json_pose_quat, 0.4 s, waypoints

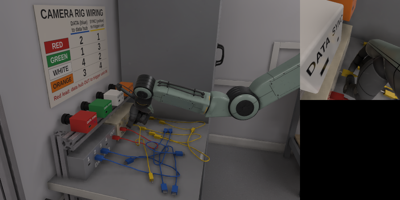R 786 245 35, 35 22 -91, 20 -97 -15, 0, tips 21 42 128, 24 67 131, 8 54 76, -14 52 67. Camera 197 963 512, 53 -77 -36, -83 -56 0
{"arm": {"position": [0.786, 0.245, 0.035], "rotation": [0.095, -0.974, -0.085, -0.186], "gripper": 0.000, "thumb": [0.021, 0.042, 0.128], "index": [0.024, 0.067, 0.131], "middle": [0.008, 0.054, 0.076], "ring": [-0.014, 0.052, 0.067]}}

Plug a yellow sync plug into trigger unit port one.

{"arm": {"position": [0.789, 0.247, 0.036], "rotation": [0.092, -0.977, -0.084, -0.173], "thumb": [0.025, 0.062, 0.117], "index": [0.028, 0.047, 0.118], "middle": [0.008, 0.053, 0.077], "ring": [-0.014, 0.051, 0.068]}}
